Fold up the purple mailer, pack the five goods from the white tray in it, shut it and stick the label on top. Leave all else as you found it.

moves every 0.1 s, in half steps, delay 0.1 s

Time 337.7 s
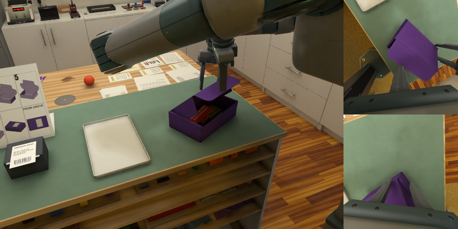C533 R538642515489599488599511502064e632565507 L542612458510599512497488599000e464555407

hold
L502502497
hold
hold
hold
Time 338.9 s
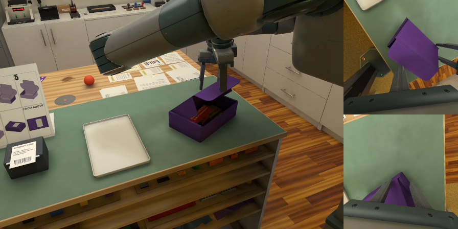C533 R539643515489599489599511502064e633565507 L542613458511599512497489599000e463556405

L491560511e502514489
R507514497 L489564510
L488564512
R507516497 L485562512
L484560514
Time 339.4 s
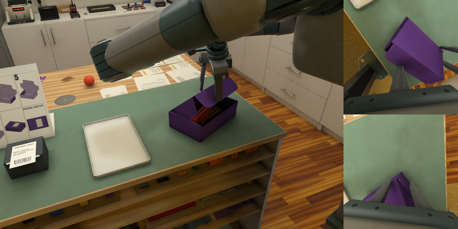C533 R539643515488599488599512501065e634566507 L539626461511599511498489599000e464561402

R507518497 L489566510
R507518497 L496572502
R507520497 L507570493
L517558484
L531534472
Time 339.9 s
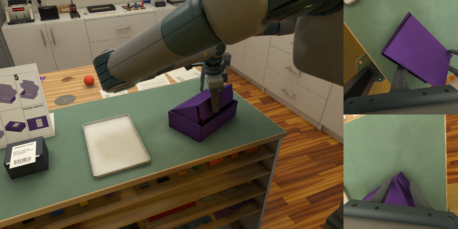C533 R539644515487598488599513501064e634566506 L538639461511599511498489599000e466567399

L540516466
L534504472
hold
L507500493
L503502495500500500500
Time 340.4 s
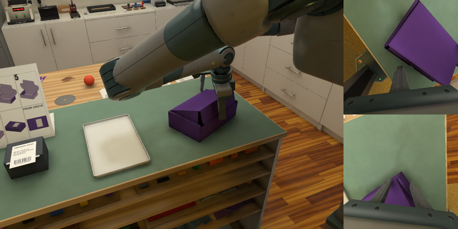C533 R539644515487598488599513501064e634566506 L544642457511599511498489599000e468570398

L502502497
hold
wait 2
R511490497 L490518489
R518468497503502495500 L481532481
R529454483 L477534481
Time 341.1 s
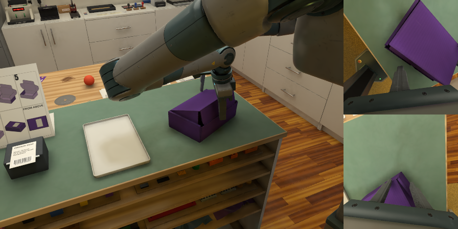C533 R540644515488599488599512501064e635565507 L543643456511599511498489599000e468571396

R537454466 L481524486500502500500
R548464452 L483516490
R553472448 L486512492
R558484444e531512496 L491508492
R559500442e533518492
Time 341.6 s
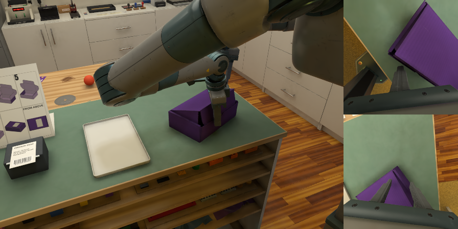C533 R548635508489599490599511501064e645563509 L538647454511599511498489599000e465571392

R547528454
R531548472
R515560483
R515568483
R508552486
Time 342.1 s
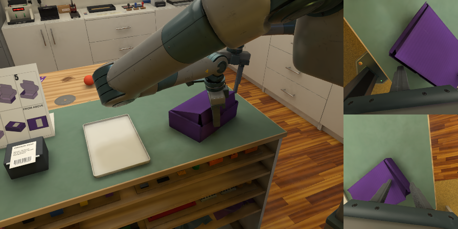C533 R556641501489599489599511500064e651569506 L538648454511599511498489599000e465571392

R509536485 L500502500
R509524485 L494502506
L485500512
L484502514
R508516491 L487500511
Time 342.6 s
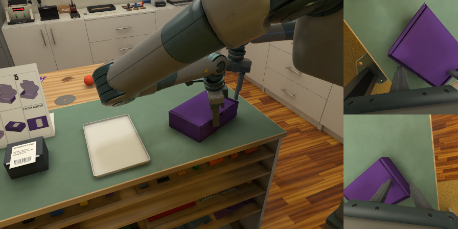C533 R556645500487599491599513500065e652570505 L537648455511599511498489599000e465570392

R508498491 L505494496
R508482491 L519488484
R507478493 L523486481
hold
R502492497
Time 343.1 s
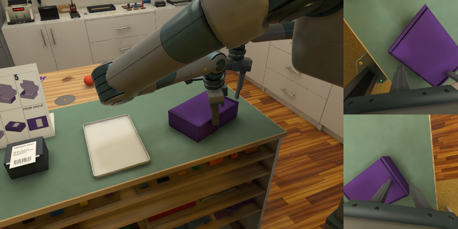C533 R557642499489599489599511500064e652569506 L538645454511599511498489599000e465570393

hold
R499500497500500500500
hold
hold
hold
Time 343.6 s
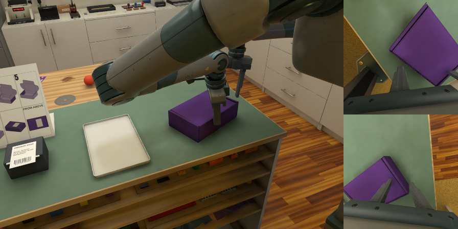C533 R557642499489599489599511500064e652568506 L538645454511599511498489599000e465570393

R502502497 L501504494
hold
hold
hold
R502476497 L505470491
R503448495 L509438485
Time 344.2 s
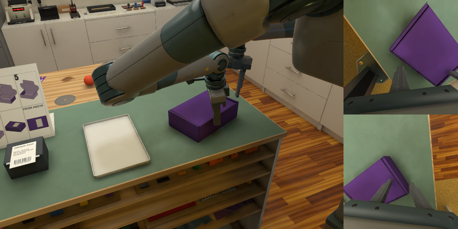C533 R557640499489599489599511500064e652568506 L538643453511599511498489599000e465570392

R503428495 L515410483
R501428494 L516412482
R501450494 L513438487
L508470491
hold
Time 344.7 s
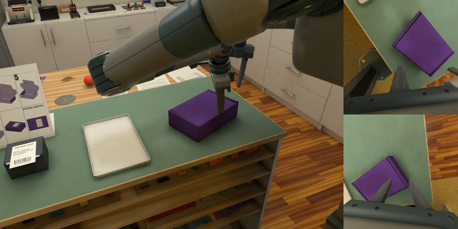C533 R558629498489599489599511501064e652563509 L540629451511599512498489599000e463565396

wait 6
R500502496
hold
hold
B497502503
B488508512
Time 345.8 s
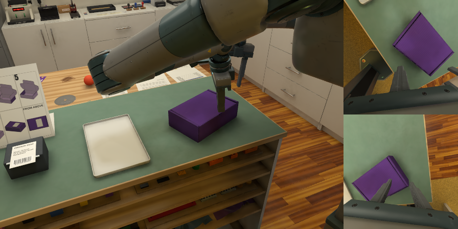C533 R557629498489599489599511501064e652563509 L540629451511599511498489599000e463565395

B475517523
B462524534
B452529544
B441526556
B442523555
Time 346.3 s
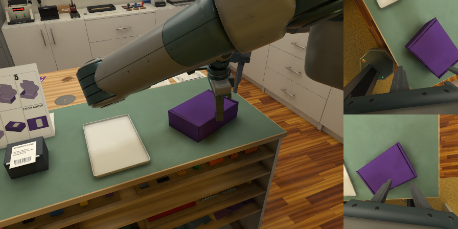C533 R545629475489599487599512510064e632563490 L533629426509599511489490599000e459564353

B454524543
B467523529
B481516516
hold
hold
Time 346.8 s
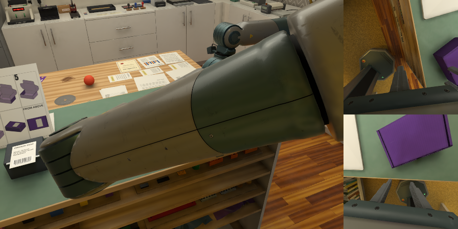C533 R535628442492599488597511523064e622563474 L529629391508599514477488596000e464564324

hold
hold
hold
hold
R503500497
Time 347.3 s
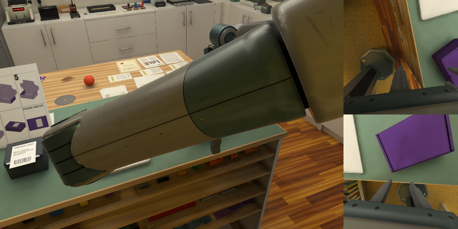C533 R533628444492599487597511522064e621563476 L527629394508599514477489597000e463564325

hold
hold
hold
hold
hold
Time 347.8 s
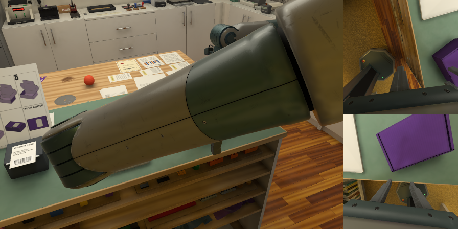C533 R533629445492599487597511522064e621563476 L527629395508599513477489597000e463564325

hold
R501500499 L501500499
Re494504503 L500500500e494502506
Re493510507 Le492508509
Re493518510 Le490514510
